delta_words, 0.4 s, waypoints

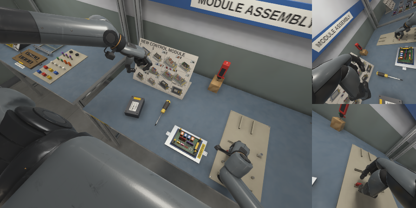R 400 746 207, 6 99 12, 77 -12 62, 6, tips 16 30 123, 25 63 125, 6 44 75, -13 41 67. L -76 425 471, 0 100 0, -93 0 -36, 16, tips 18 -24 108, 26 -69 109, 6 -44 75, -13 -40 67. Base. Head 29 56. Camera 1649, 0 83 56, 100 0 0

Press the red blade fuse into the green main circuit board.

R right 1 down 12 near 2 tipaway 0 close 1t500500500i501500500m500500500r500500500 L right 0 open 1t500500500i500501500m500500500r500500500 B500500500 E499500
